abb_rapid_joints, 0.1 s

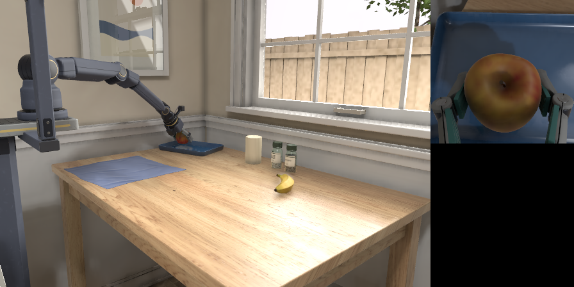R joints -28 88 -16 39 46 11 -31, 794 285 56, 66 27 -70, 38 -92 1, 67. Camera -161 -1115 381, 62 76 -20, 77 -63 0
MoveAbsJ [-28.0,87.6,-16.1,39.4,46.1,10.9,-31.1], vmax, fine, tool0;
g_MoveTo 67.0;

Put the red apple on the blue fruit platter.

MoveAbsJ [-27.9,90.2,-17.0,36.6,46.1,11.1,-29.9], vmax, fine, tool0;
g_MoveTo 58.0;
